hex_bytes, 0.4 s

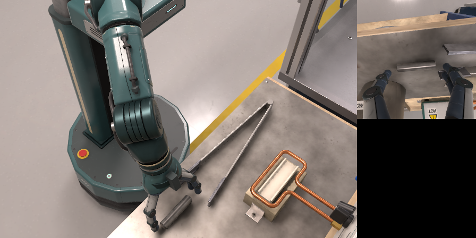R -5 721 321, 25 94 -21, 69 -2 72, 96, tips 0 -56 122, 10 55 123, -10 55 123. Camera 753, 0 81 59, 100 0 0

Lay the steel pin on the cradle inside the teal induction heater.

7FE7FD8A07F87D983515A800800800800800800800800800
